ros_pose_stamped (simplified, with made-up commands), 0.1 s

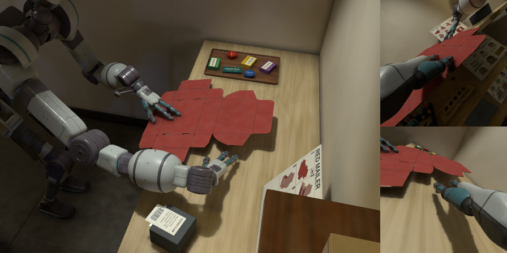R 948 -309 784, -3 22 -97, 43 88 19, 59, tips 88 108 107, 47 181 115, 8 194 120. L 625 47 737, 41 -14 -90, -82 39 -43, 57, tips 88 -109 106, 47 -179 117, 8 -195 119. Base. Camera 1062 -1302 1979, -15 72 -67, 97 23 2
right_pose: {position: {x: 0.9479, y: -0.3090, z: 0.7838}, orientation: {x: -0.215, y: -0.970, z: -0.106, w: 0.037}}
right_gripper: {position: 0.0589}
right_thumb: {thumb_x: 0.0885, thumb_y: 0.1082, thumb_z: 0.1067}
right_index: {index_x: 0.0469, index_y: 0.1807, index_z: 0.1145}
right_middle: {middle_x: 0.0076, middle_y: 0.1942, middle_z: 0.1204}
left_pose: {position: {x: 0.6248, y: 0.0474, z: 0.7373}, orientation: {x: -0.526, y: 0.821, z: -0.173, w: 0.138}}
left_gripper: {position: 0.0574}
left_thumb: {thumb_x: 0.0885, thumb_y: -0.1091, thumb_z: 0.1060}
left_index: {index_x: 0.0465, index_y: -0.1791, index_z: 0.1169}
left_middle: {middle_x: 0.0078, middle_y: -0.1948, middle_z: 0.1193}
base: {forward: 0.0000, left: 0.0000, turn_left: 0.000}

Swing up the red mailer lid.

right_pose: {position: {x: 0.9491, y: -0.3086, z: 0.7779}, orientation: {x: -0.216, y: -0.970, z: -0.101, w: 0.039}}
right_gripper: {position: 0.0591}
right_thumb: {thumb_x: 0.0880, thumb_y: 0.1079, thumb_z: 0.1071}
right_index: {index_x: 0.0466, index_y: 0.1806, index_z: 0.1148}
right_middle: {middle_x: 0.0077, middle_y: 0.1936, middle_z: 0.1209}
left_pose: {position: {x: 0.6252, y: 0.0477, z: 0.7359}, orientation: {x: -0.526, y: 0.822, z: -0.170, w: 0.138}}
left_gripper: {position: 0.0586}
left_thumb: {thumb_x: 0.0890, thumb_y: -0.1080, thumb_z: 0.1069}
left_index: {index_x: 0.0469, index_y: -0.1804, index_z: 0.1147}
left_middle: {middle_x: 0.0078, middle_y: -0.1938, middle_z: 0.1215}
